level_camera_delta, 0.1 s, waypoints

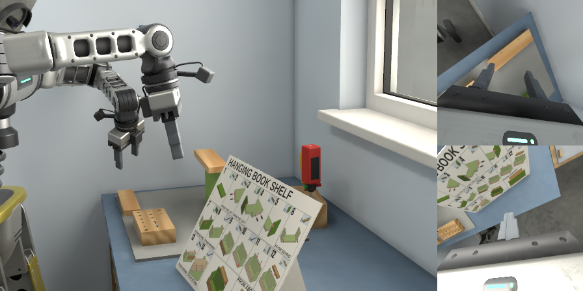R -84 263 1126, 18 98 0, 1 0 -100, 0. L -282 429 1776, -10 89 45, 53 -34 77, 64. Base. Camera 613, -1 22 98, 100 3 0

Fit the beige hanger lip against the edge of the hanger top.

R500500500 L505594500506567548500 B500500500
